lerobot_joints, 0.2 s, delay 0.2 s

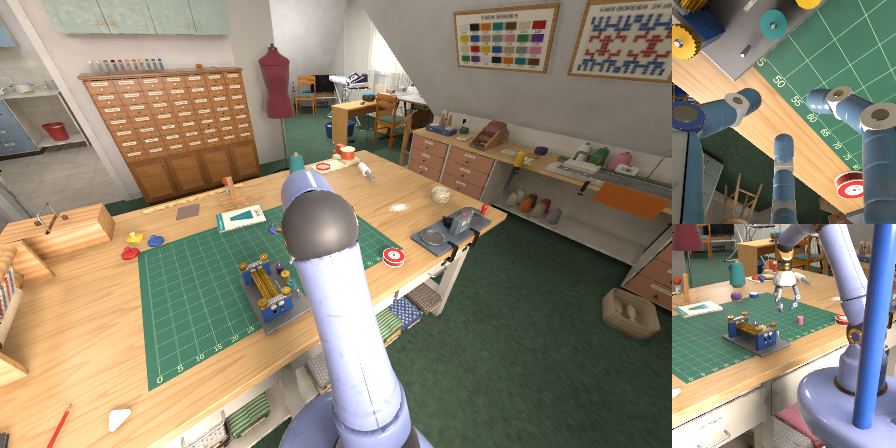R joints -2 25 -19 92 9 65 47, 527 -103 143, 0 0 -100, 41 -91 0, 42, tips 0 -29 147, 25 15 146, -26 15 147. Torso joints 530. Camera 14 106 689, 68 -42 -60, -52 -85 0
{"j1.pos": -2.0, "j2.pos": 25.2, "j3.pos": -19.3, "j4.pos": 91.7, "j5.pos": 8.9, "j6.pos": 64.6, "j7.pos": 46.6, "grip.pos": 30, "thumb_x.pos": 0.0, "thumb_y.pos": -29.1, "thumb_z.pos": 147.1, "index_x.pos": 24.9, "index_y.pos": 14.7, "index_z.pos": 146.4, "middle_x.pos": -25.5, "middle_y.pos": 14.6, "middle_z.pos": 147.0, "t1.pos": 530.0}

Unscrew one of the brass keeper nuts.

{"j1.pos": -7.0, "j2.pos": 23.5, "j3.pos": -22.5, "j4.pos": 94.7, "j5.pos": 9.8, "j6.pos": 63.8, "j7.pos": 65.5, "grip.pos": 30, "thumb_x.pos": 0.0, "thumb_y.pos": -29.1, "thumb_z.pos": 147.1, "index_x.pos": 24.7, "index_y.pos": 14.8, "index_z.pos": 146.3, "middle_x.pos": -24.8, "middle_y.pos": 14.0, "middle_z.pos": 147.0, "t1.pos": 530.0}
